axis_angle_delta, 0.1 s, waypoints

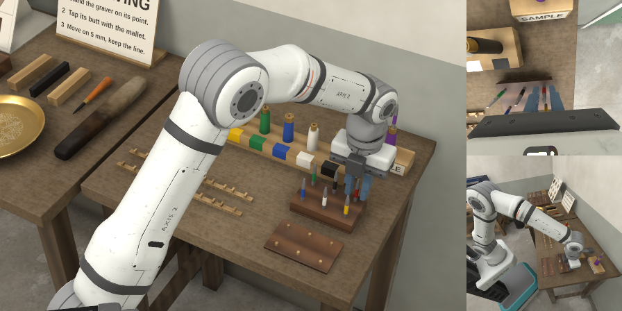R 366 -481 55, 0 0 -100, -59 -81 0, 20. Base. Camera -566 -135 1039, 73 -8 -68, -12 -99 -1

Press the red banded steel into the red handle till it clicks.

rotation: -0.60 0.80 -0.01 0.9; gripper: 0.0
base: -0.1 0.0 0.0
